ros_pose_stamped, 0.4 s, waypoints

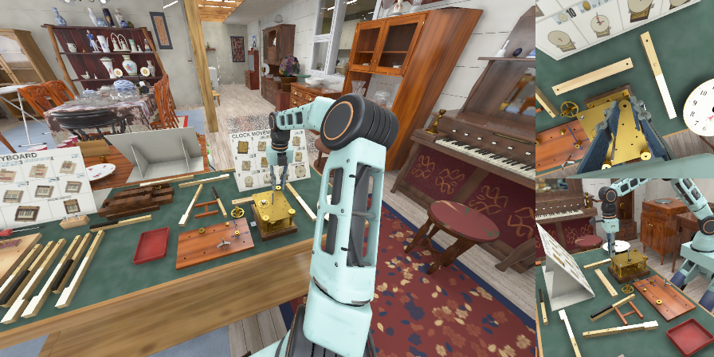R 560 -168 127, 0 -1 -100, -15 -99 1, 25. Base. Camera 2 103 603, 76 -30 -58, -37 -93 0
pose: {position: {x: 0.5599, y: -0.1682, z: 0.1268}, orientation: {x: 0.997, y: -0.075, z: 0.001, w: 0.003}}
gripper: {position: 0.0247}
base: {forward: 0.0000, left: 0.0000, turn_left: 0.000}

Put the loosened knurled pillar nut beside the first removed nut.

pose: {position: {x: 0.5600, y: -0.1665, z: 0.1516}, orientation: {x: 0.996, y: -0.084, z: 0.001, w: 0.003}}
gripper: {position: 0.0000}
base: {forward: -0.0002, left: 0.0000, turn_left: 0.000}
